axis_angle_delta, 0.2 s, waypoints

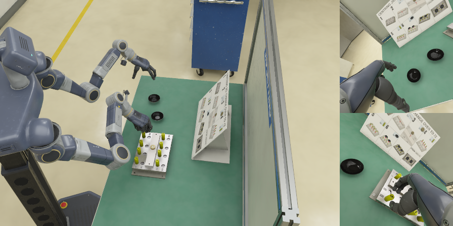R 483 61 91, 0 -1 -100, 90 -44 0, 28, tips 15 25 124, 24 68 125, 6 68 125, -10 40 66, -22 39 59. L 580 391 151, 0 0 -100, -94 34 0, 96, tips 15 12 123, 23 -106 124, 6 -106 125, -10 -40 66, -21 -39 60. Base. Camera 292 -1068 1394, 20 66 -72, 95 -31 -2

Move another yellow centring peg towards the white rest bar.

right position: 0.0 -0.1 -0.5; rotation: 0.33 0.91 0.25 0.2; gripper: 2.9; index: 0.0 0.1 0.1; middle: 0.0 0.0 0.0; ring: 0.0 0.0 0.0; little: 0.0 0.0 0.0
left position: 0.0 0.0 0.0; thumb: 0.0 0.0 0.0; index: -0.1 0.0 0.0; middle: 0.0 0.0 0.0; ring: 0.0 0.0 0.0; little: 0.0 0.0 0.1
base: 0.0 0.0 0.0
